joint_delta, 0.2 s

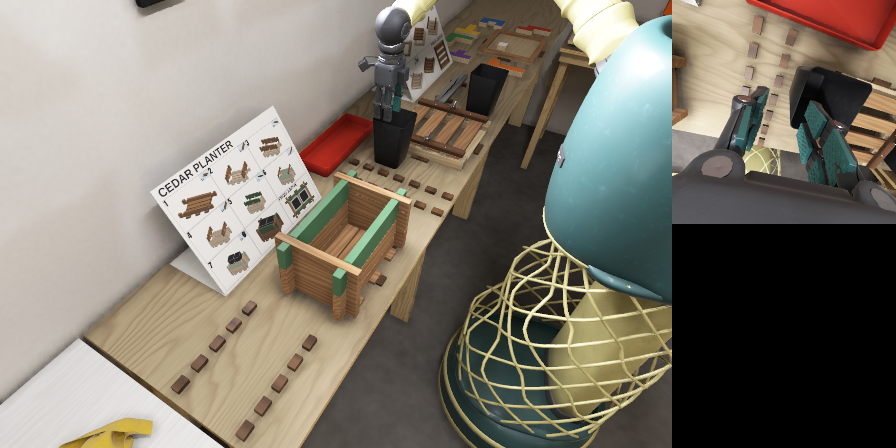R joints 128 42 50 119 109 71 77, 632 -178 231, -2 -6 -100, -24 -97 7, 46. Torso joints 693. Camera 454 902 854, 21 -68 -71, -96 -29 0

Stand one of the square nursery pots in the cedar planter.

R503514486500489506487500
